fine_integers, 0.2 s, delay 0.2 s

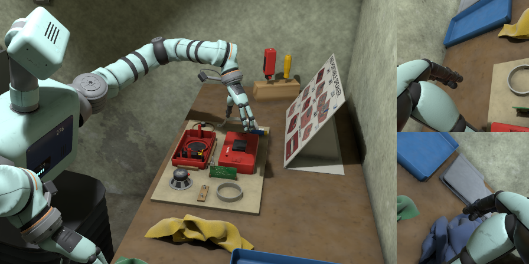R 444 -317 208, 0 0 -100, 100 0 0, 81, tips 13 -10 103, 18 89 104, 3 90 105. L 550 320 202, 0 0 -100, -77 64 0, 81, tips 13 10 103, 18 -89 104, 3 -89 105. Base. Camera 786 -687 769, -29 81 -50, 94 33 -1
44358,-31658,20840,-22206,-22206,28,8060,1260,-1024,10333,1784,8897,10429,338,8953,10528,55011,31986,20201,13258,-28435,-38,8060,1270,1033,10331,1782,-8901,10427,347,-8950,10526,0,0,0

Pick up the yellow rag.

44375,-31918,20742,-22190,-22190,0,8060,1259,-1023,10334,1785,8896,10429,337,8952,10528,55050,31737,20260,13259,-28442,-79,8060,1270,1029,10332,1784,-8899,10428,347,-8948,10526,-525,2462,21
